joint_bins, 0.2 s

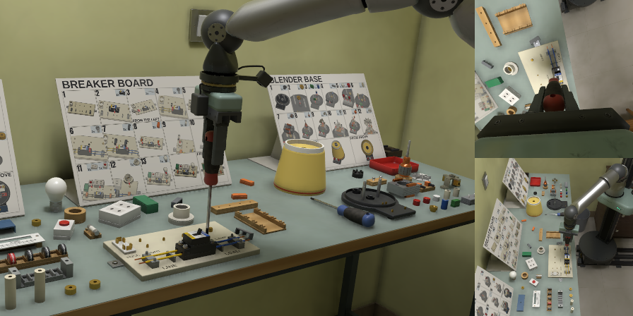R joints -20 55 -32 65 28 67 139, 699 46 201, 0 0 -100, -50 86 0, 31. Torso joints 587. Camera 601 1122 500, 5 -96 -27, -99 -7 9

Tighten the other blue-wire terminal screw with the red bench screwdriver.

128 128 128 128 128 128 128 1 128
